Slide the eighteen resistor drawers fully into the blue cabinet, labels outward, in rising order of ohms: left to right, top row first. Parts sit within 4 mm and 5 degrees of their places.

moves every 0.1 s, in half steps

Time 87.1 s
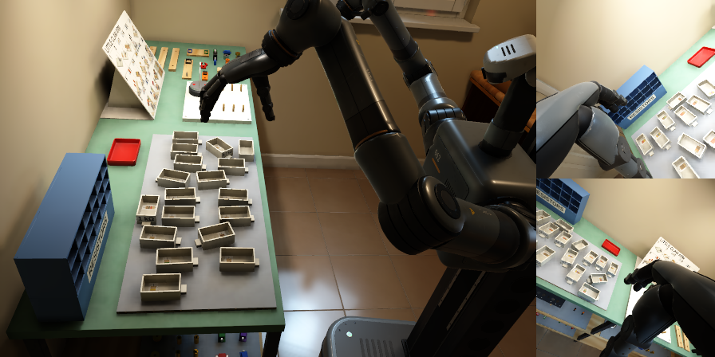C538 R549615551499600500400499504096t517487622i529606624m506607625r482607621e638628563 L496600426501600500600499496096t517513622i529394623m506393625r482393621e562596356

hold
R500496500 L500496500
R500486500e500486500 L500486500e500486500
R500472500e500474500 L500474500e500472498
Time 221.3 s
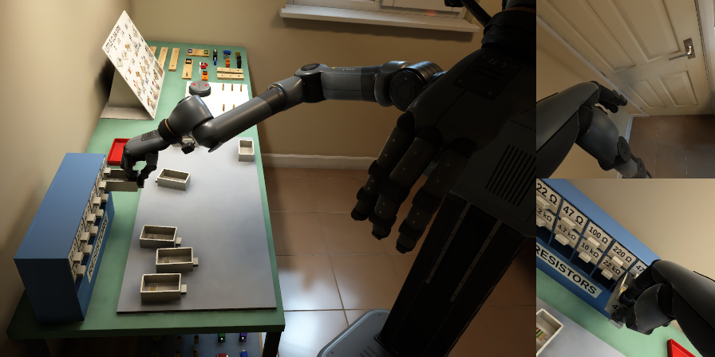C538 R435669457482598495403482486000t516540623i524554625m506553624r487542557e543620511 L538561324500600500576500565096t517513622i529394623m506393625r482393621e634558318

R472500496500500510500
R476500496498500518500
R486500498498500514500e504512498
R496498502
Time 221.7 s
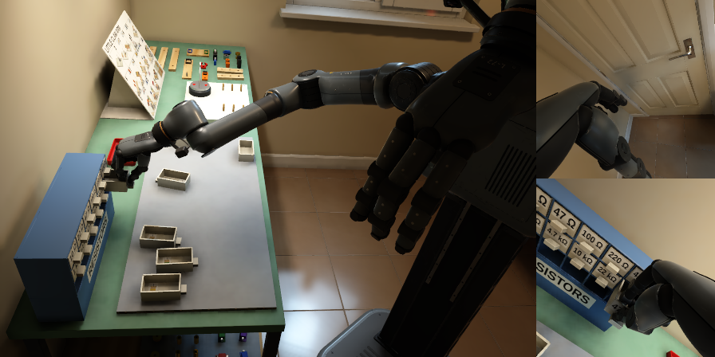C538 R429669456475597495404474486000t516540623i524554625m506553624r487542557e543622508 L538561324500600500576499565096t517513622i529394623m506393625r482393621e634558318

Ri498479489m500485491
hold
hold
hold
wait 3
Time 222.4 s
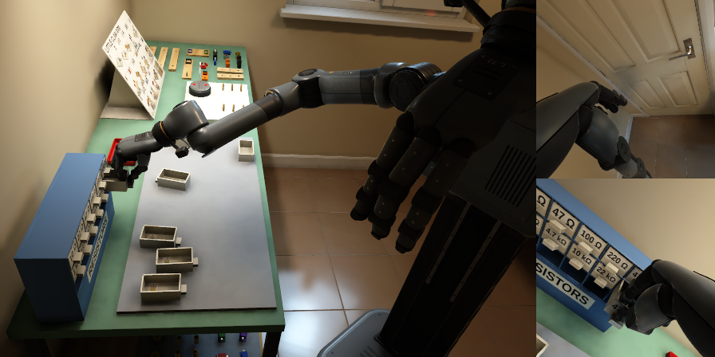C538 R429669456474596495405474486000t516540623i524554625m506553624r487542557e543622508 L538561324500600500576499565096t517513622i529394623m506393625r482393621e634558318

R502494500502510514500t503517493i499489495m500492496
R504490498502520526500t500501500i500499500m500499500
R504484498503524530500t500499500i500501500m500501500
R506478498503524532500t500498500i500501500
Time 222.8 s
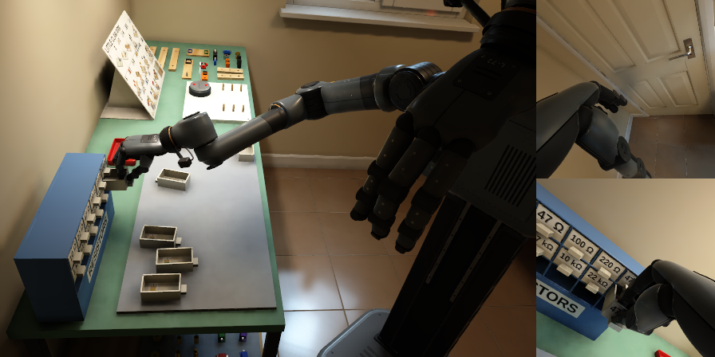C538 R429666456458591501409458499002t516537624i524555625m506556626r486542557e546630507 L538561324500600500576499565096t517513622i529394623m506393625r482393621e634558318

R510478498505524532500t500499499i500502499m500501498
R516480498505524530500t500499499i500503499m500501498
R530494499505524530500t501493500i501508500m500507499r500499504
R542510501505524530500r500499505
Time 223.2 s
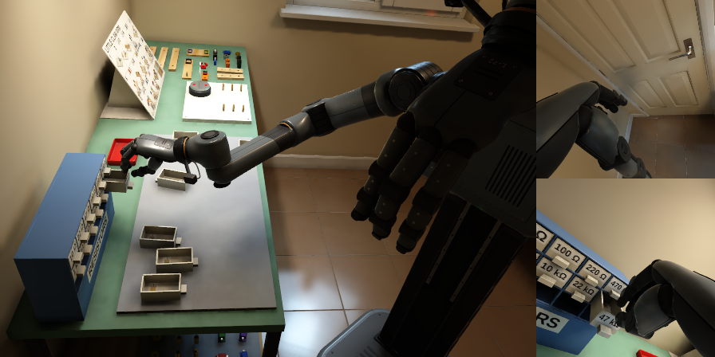C538 R433663456442580511420441511006t516536623i525558624m506558624r487542557e552640503 L538561324500600500576499565096t517513622i529394623m506393625r482393621e634558318

R548534501505522530500m500505501r500499505
R548552501504520526500r500499505
R532562499502512516500r500499505
R504556498e502508486
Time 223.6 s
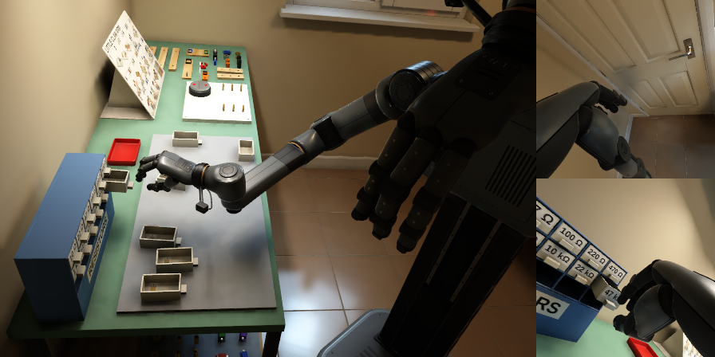C538 R441672457430569521434427519016t517531623i525563625m506563625r487540564e559649499 L538561324500600500576499565096t517513622i529394623m506393625r482393621e634558318

R474536498
R450512497
R440502495
R440498495
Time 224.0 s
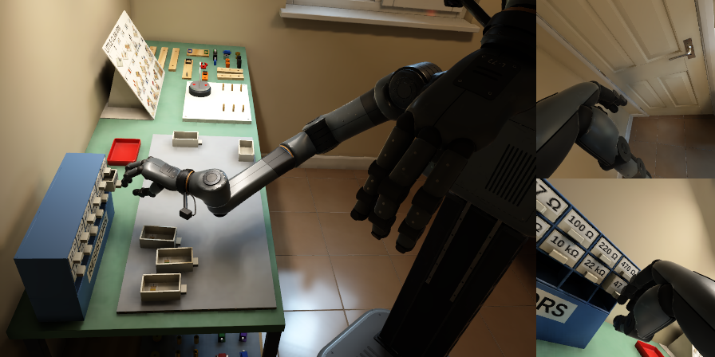C538 R431676456430568522434427519016t517530623i525563625m506563625r487540566e553648493 L538561324500600500576499565096t517513622i529394623m506393625r482393621e634558318

R456498497
R474498498
hold
hold
